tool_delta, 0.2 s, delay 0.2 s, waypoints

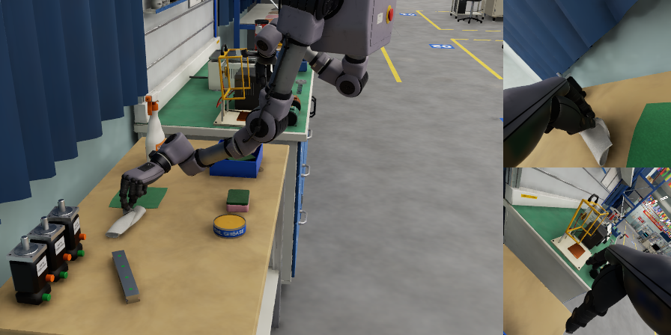R 45 503 2008, 5 100 7, -8 -7 99, 96, tips 15 -12 123, 26 105 124, 5 106 125, -16 106 122, -40 102 103. L -344 706 1416, -29 91 -31, 63 42 65, 0, tips 15 -38 125, 21 -52 126, 5 -49 126, -12 -43 56, -28 -40 51. Base. Camera 750, 1 38 92, 100 -1 0

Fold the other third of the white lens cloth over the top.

R500500501501500499500t500500500i500500500m500500500r500500500 L499505507498500500501t501487496i500505498m500506497r500501501l500500500 B500500500
